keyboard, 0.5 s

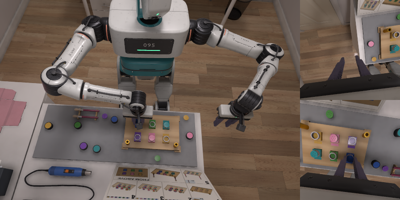R -15 929 322, 0 100 0, -100 0 5, 27. L 380 858 297, 0 100 0, -100 0 5, 45. Base. Camera 989, 4 90 43, 100 -5 0

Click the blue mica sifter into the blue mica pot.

R> z10 L> x1
